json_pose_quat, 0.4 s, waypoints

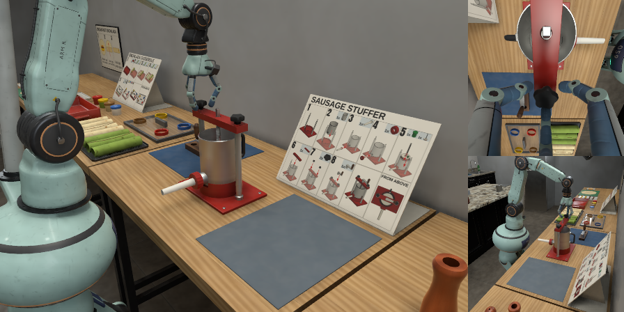R 412 28 265, 0 0 -100, -87 50 0, 49, tips 0 -32 146, 28 16 146, -29 16 147. Base. Camera -196 -913 566, 57 72 -40, 78 -62 -3
{"arm": {"position": [0.412, 0.028, 0.265], "rotation": [0.001, 0.501, -0.865, -0.001], "gripper": 0.049, "thumb": [0.000, -0.032, 0.146], "index": [0.028, 0.016, 0.146], "middle": [-0.029, 0.016, 0.147]}, "base": [0.000, 0.000, 0.000]}

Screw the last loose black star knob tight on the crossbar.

{"arm": {"position": [0.413, 0.029, 0.268], "rotation": [0.002, 0.630, -0.777, -0.001]}}
